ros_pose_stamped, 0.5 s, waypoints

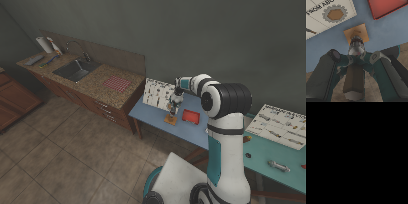R 551 352 268, 0 -1 -100, -92 -40 0, 21, tips 0 -16 143, 11 -6 143, 14 9 143, -5 23 145, -22 -5 146. Base. Camera 7 230 982, 52 33 -79, 54 -84 0
pose: {position: {x: 0.5510, y: 0.3520, z: 0.2685}, orientation: {x: 0.836, y: -0.549, z: 0.003, w: 0.002}}
gripper: {position: 0.0212}
thumb: {thumb_x: 0.0000, thumb_y: -0.0156, thumb_z: 0.1433}
index: {index_x: 0.0114, index_y: -0.0065, index_z: 0.1427}
middle: {middle_x: 0.0140, middle_y: 0.0094, middle_z: 0.1434}
ring: {ring_x: -0.0051, ring_y: 0.0228, ring_z: 0.1448}
little: {little_x: -0.0221, little_y: -0.0046, little_z: 0.1462}
base: {forward: 0.0000, left: 0.0000, turn_left: 0.000}

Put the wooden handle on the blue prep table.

pose: {position: {x: 0.5513, y: 0.3524, z: 0.2837}, orientation: {x: 0.835, y: -0.550, z: 0.001, w: 0.002}}
gripper: {position: 0.0194}
thumb: {thumb_x: 0.0000, thumb_y: 0.0098, thumb_z: 0.1243}
index: {index_x: -0.0154, index_y: 0.0078, index_z: 0.1198}
middle: {middle_x: -0.0161, middle_y: -0.0121, middle_z: 0.1150}
ring: {ring_x: 0.0037, ring_y: -0.0237, ring_z: 0.1068}
little: {little_x: 0.0216, little_y: 0.0081, little_z: 0.1066}
